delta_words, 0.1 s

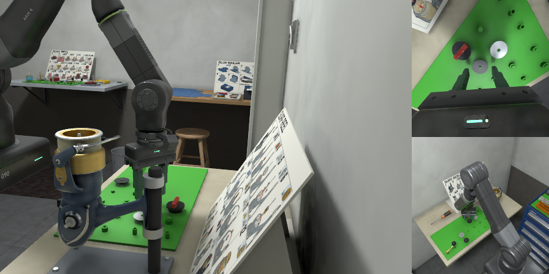R -115 333 756, 0 100 0, -74 0 -67, 53. Base. Camera 373, 1 25 97, 100 -5 0

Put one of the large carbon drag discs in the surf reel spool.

R down 12 away 3 tipaway 0 B500500500
